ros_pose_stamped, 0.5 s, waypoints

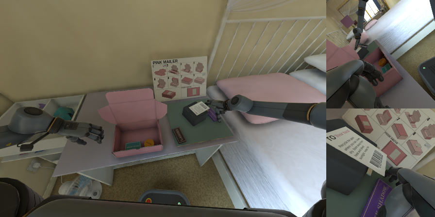R 625 -307 782, 0 0 -100, 92 39 0, 96, tips 17 -31 112, 31 122 112, 6 124 114, -20 123 110. L 338 352 879, 2 -10 -99, -21 97 -10, 57, tips 17 -10 124, 27 -83 125, 6 -84 125, -16 -83 121. Base. Head 3 48. Camera 129 4 1364, 67 4 -74, 5 -100 0
right_pose: {position: {x: 0.6255, y: -0.3072, z: 0.7822}, orientation: {x: 0.554, y: 0.832, z: 0.002, w: 0.001}}
right_gripper: {position: 0.0960}
right_thumb: {thumb_x: 0.0166, thumb_y: -0.0306, thumb_z: 0.1123}
right_index: {index_x: 0.0309, index_y: 0.1222, index_z: 0.1123}
right_middle: {middle_x: 0.0056, middle_y: 0.1236, middle_z: 0.1141}
right_ring: {ring_x: -0.0197, ring_y: 0.1229, ring_z: 0.1100}
left_pose: {position: {x: 0.3385, y: 0.3516, z: 0.8792}, orientation: {x: -0.108, y: 0.993, z: -0.052, w: 0.005}}
left_gripper: {position: 0.0575}
left_thumb: {thumb_x: 0.0169, thumb_y: -0.0095, thumb_z: 0.1238}
left_index: {index_x: 0.0269, index_y: -0.0833, index_z: 0.1247}
left_middle: {middle_x: 0.0056, middle_y: -0.0837, middle_z: 0.1248}
left_ring: {ring_x: -0.0159, ring_y: -0.0833, ring_z: 0.1206}
base: {forward: 0.0000, left: 0.0000, turn_left: 0.000}
head: {pan: 0.052, tilt: 0.839}

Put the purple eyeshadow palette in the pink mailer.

right_pose: {position: {x: 0.6254, y: -0.3071, z: 0.7784}, orientation: {x: 0.554, y: 0.833, z: 0.002, w: 0.002}}
right_thumb: {thumb_x: 0.0167, thumb_y: -0.0265, thumb_z: 0.1145}
right_index: {index_x: 0.0304, index_y: 0.1202, index_z: 0.1143}
right_middle: {middle_x: 0.0056, middle_y: 0.1191, middle_z: 0.1171}
right_ring: {ring_x: -0.0190, ring_y: 0.1205, ring_z: 0.1120}
left_gripper: {position: 0.0577}
left_thumb: {thumb_x: 0.0168, thumb_y: -0.0097, thumb_z: 0.1238}
left_index: {index_x: 0.0270, index_y: -0.0833, index_z: 0.1247}
left_middle: {middle_x: 0.0056, middle_y: -0.0838, middle_z: 0.1248}
left_ring: {ring_x: -0.0155, ring_y: -0.0835, ring_z: 0.1206}
head: {pan: 0.055, tilt: 0.838}
